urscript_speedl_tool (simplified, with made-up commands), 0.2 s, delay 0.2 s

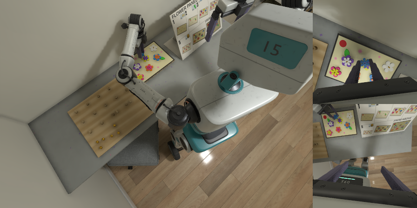R 277 557 546, 0 100 0, 90 0 43, 128. L -116 870 682, 0 100 -1, 31 1 95, 34. Base. Camera 930, -2 94 35, 100 2 0

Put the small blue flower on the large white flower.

right: speedl(in_tool([0.000, 0.000, 0.000, 0.00, 0.00, 0.00]), a=5)
right: rq_move(0)
left: speedl(in_tool([-0.086, 0.168, 0.012, 0.00, 0.00, -0.10]), a=5)
left: rq_move(205)
set_base([0.000, 0.000, 0.00])
